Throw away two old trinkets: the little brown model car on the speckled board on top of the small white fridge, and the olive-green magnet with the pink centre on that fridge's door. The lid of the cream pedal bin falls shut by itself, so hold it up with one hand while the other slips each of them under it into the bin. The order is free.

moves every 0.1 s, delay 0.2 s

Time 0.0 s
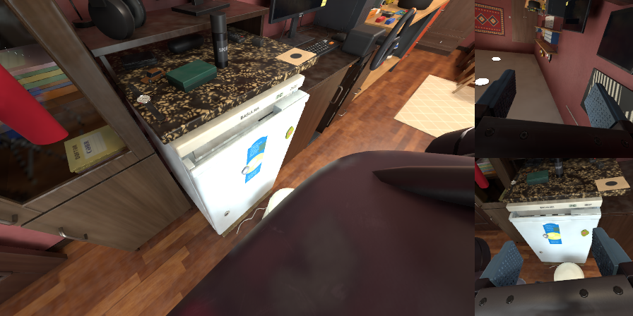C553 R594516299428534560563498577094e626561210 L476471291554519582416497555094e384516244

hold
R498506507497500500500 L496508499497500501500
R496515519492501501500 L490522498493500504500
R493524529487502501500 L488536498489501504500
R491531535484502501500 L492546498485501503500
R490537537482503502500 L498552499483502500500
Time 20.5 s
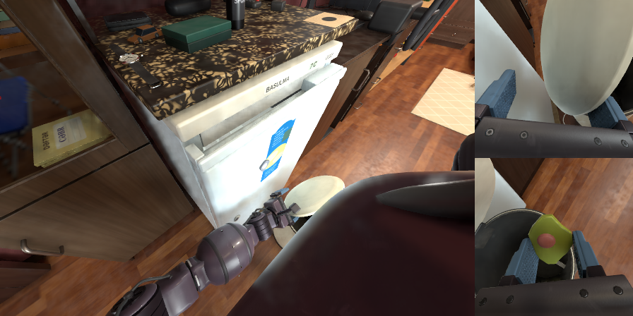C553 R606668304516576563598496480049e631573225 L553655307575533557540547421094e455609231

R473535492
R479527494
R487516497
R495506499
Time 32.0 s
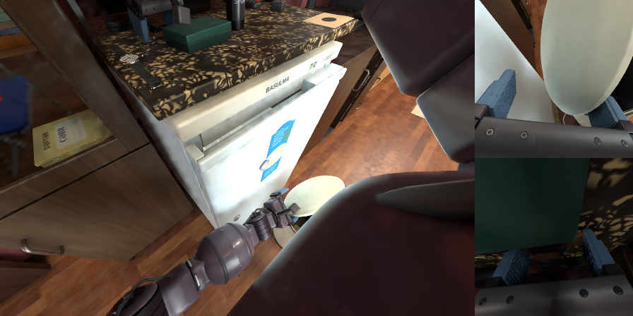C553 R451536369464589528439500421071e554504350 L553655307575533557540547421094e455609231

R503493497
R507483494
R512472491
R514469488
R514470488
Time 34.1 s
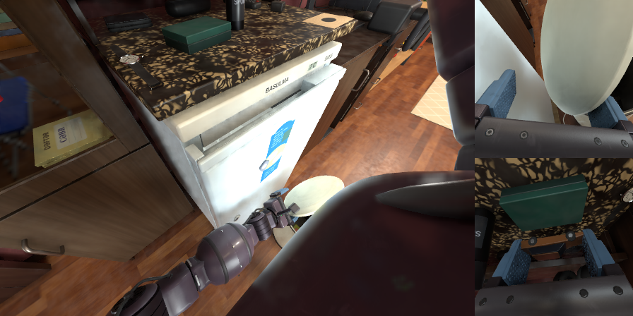C553 R484513355463589526438498421071e580498346 L553656307575533557540547421094e455609231

R554501484494499501500
R554505484493499501500
R554509484492500501500e550515469
R553513484491500500500e548515465
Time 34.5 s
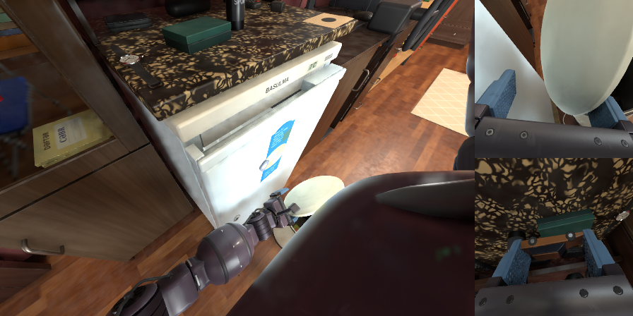C553 R510513347461590517440489421071e608505335 L553656307575533557540547421094e455609231

R551517484491500499500
R550521485491500499500
R549525485491500498500
R548528484491501497500
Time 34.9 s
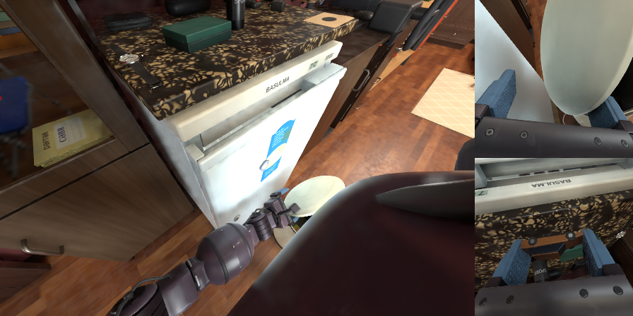C553 R533519341461592505440478423071e628512319 L553655307575533557540547421094e455609231

R545531485491501496500e530517456
R544533485491501496500e526516455
R542536485492502495500e522515455
R540538486493502495500e518515456
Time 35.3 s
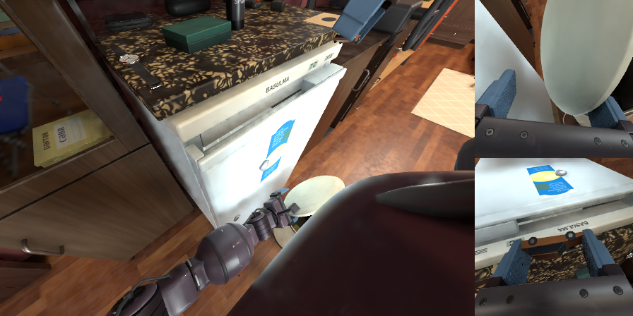C553 R551531335464593495438472427071e639519305 L553655307575533557540547421094e455609231

R538539486493502494500e514513459
R538540486494502494500e511509459
R536541486495502493500e508508462
R535541486496502493500e506508463
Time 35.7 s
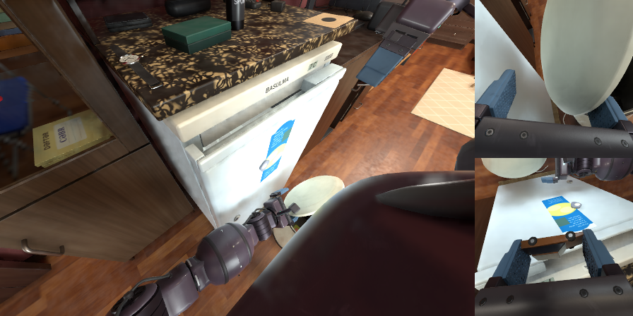C553 R568548328471595485433469432071e647526286 L553655307575533557540547421094e455609231

R533543486497502493500
R532544486497502492500
R531544486498502492500
R530544486500502492500
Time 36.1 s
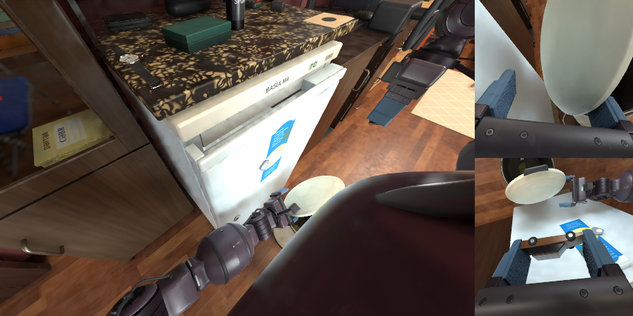C553 R586570321482596480428473436071e651530265 L553655307575533557540547421094e455609231

R529545485502501492500
R528546485503501492500
R527546485504502492500
R526546484506502492500
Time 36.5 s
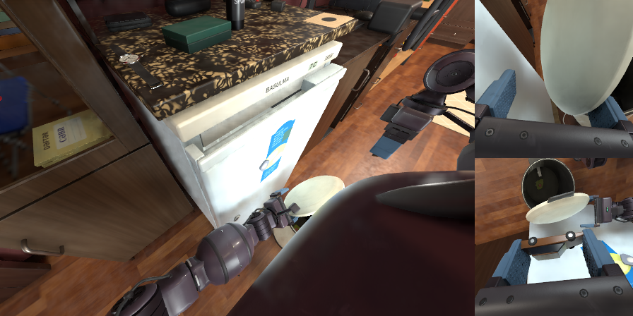C553 R597588315491598481424481437071e651533255 L553655307575533557540547421094e455609231

R524546483508501492500
R522547483510500492500e489521463
R520548484513499493500
R517549485515499494500
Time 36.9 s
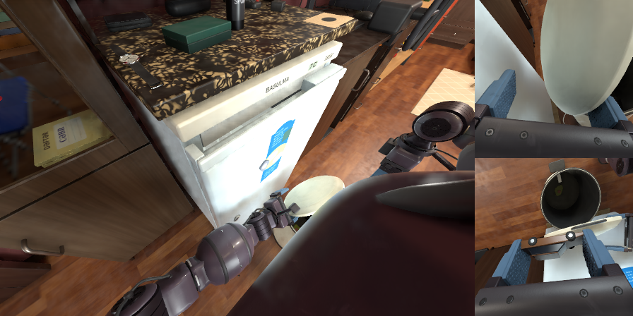C553 R608609308503600491422496438071e649538242 L553655307575533557540547421094e455609231

R512550486517499495500
R506551487518498496500
R499552490517497497500
R493552493515497498500
